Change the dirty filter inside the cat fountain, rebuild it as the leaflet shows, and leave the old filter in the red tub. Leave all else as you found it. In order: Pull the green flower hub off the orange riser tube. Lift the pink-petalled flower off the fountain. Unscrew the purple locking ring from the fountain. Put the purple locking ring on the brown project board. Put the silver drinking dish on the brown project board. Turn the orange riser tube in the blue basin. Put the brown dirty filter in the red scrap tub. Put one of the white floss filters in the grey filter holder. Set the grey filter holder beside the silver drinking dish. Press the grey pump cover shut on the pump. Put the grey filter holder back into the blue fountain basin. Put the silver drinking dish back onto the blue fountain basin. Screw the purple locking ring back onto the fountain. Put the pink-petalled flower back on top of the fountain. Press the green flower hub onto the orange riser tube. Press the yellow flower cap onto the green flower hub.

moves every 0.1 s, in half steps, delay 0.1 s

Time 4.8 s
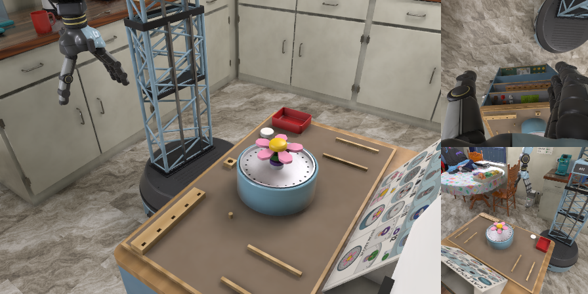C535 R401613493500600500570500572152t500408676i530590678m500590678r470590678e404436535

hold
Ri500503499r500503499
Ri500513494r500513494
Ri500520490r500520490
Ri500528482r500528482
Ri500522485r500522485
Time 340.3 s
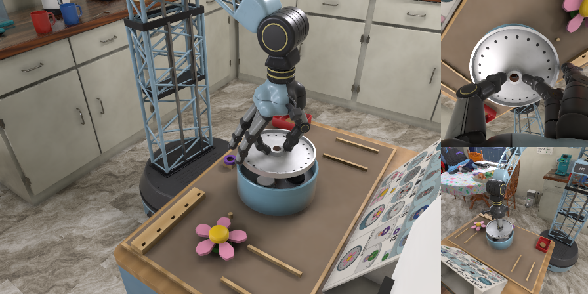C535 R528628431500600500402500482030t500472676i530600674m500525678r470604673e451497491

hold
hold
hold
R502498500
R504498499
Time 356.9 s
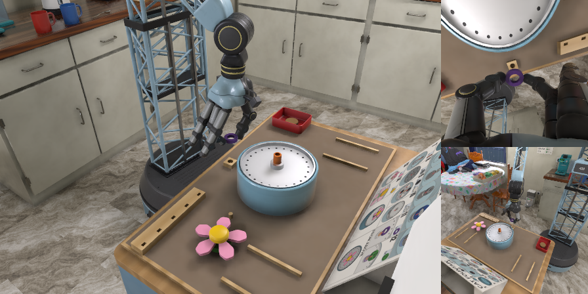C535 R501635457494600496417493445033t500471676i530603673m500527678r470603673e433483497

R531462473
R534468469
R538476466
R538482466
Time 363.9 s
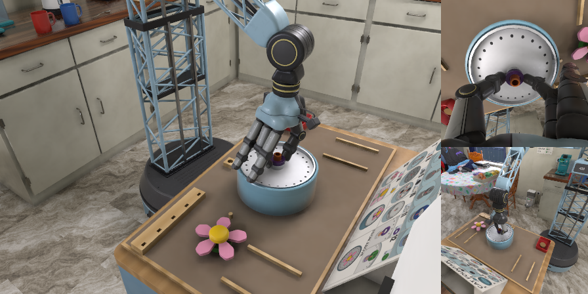C535 R529637432494600496417493445033t500471676i530603673m500527678r470603673e458501490

R500500500
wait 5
Rt500505499i500503498m500492498r500503498
Rt500501500i500501499m500498500r500501500
Rt500499500i500501500m500501500
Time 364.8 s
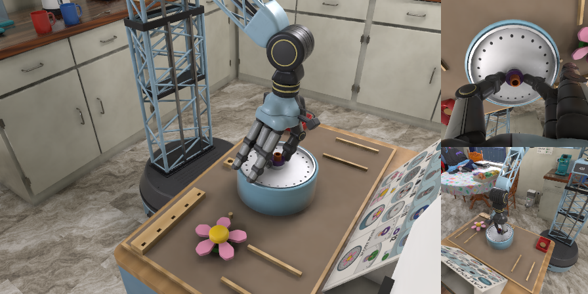C535 R529637432494600496417493445033t500471676i530602674m500527678r470603674e458501490

hold
Rt500499500m500501500
Rt500499500m500501500
Rt500496500i500502499m500504500r500501500
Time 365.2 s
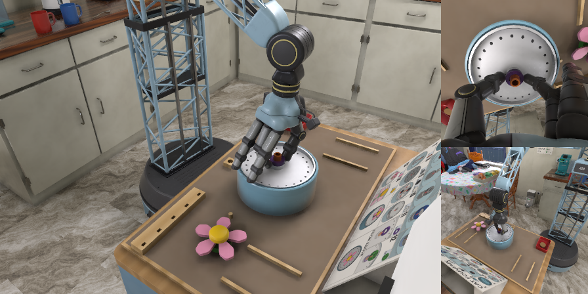C535 R529637432494600496417493445037t500469676i530603673m500529678r470604673e458501490

Rt500493500i500510493m500507500r500510493
Ri500512492m500505500r500512492
Rt500496500i500508494m500503500r500515488
Ri500514489
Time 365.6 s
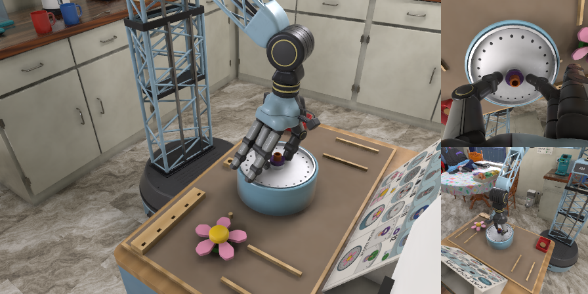C535 R529637432494600496417493445048t500463676i530611668m500534678r470612667e458501490

Ri500510492
Rr500506496
hold
Ri500505496r500505496
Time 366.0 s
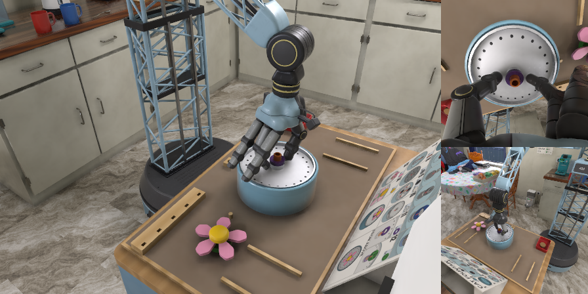C535 R529637432494600496417493445049t500463676i530619662m500534678r470618663e458501490

Ri500505496r500506494
Ri500505496
R500496500t500498500i500503497m500503500
R500484500t500497500r500505496
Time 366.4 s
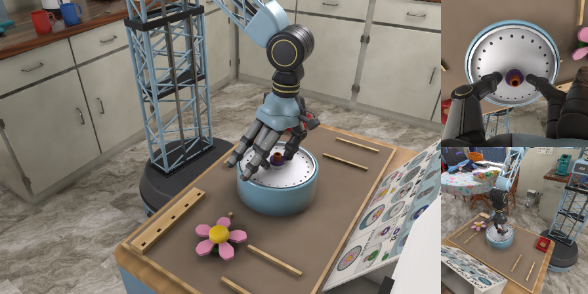C535 R529637432494600496417493445049t500462676i530623658m500535678r470620661e458501490

R500472500t500498500m500502500r500505496
R500464500t500496500m500504500
R498460500t500498500m500502500r500503497
R493456493t500495500m500505500
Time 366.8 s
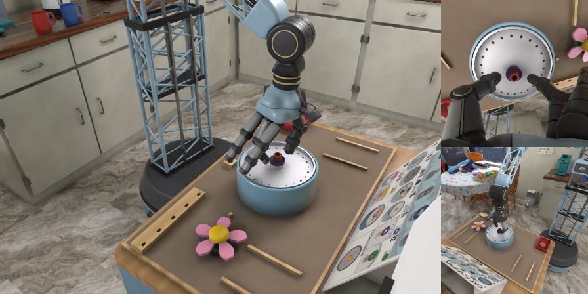C535 R529631431494600496417493445056t500459676i530625657m500539678r470624658e456496491

R486458485t500498500m500502500
R479472480502504498500t500495500m500505500
R474488473502510498500t500498500m500502500
R469498466503514496500t500495500m500505500
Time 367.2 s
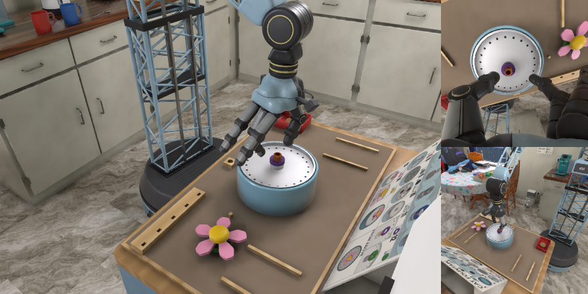C535 R525625428495600497415494447063t500456676i530625657m500542678r470625657e453493492

R467500460501516496500t500498500m500502500
R459500454501518496500t500495500m500505500
R458502450503518496500t500498500m500501500
R457502446503518496500t500495500m500504500
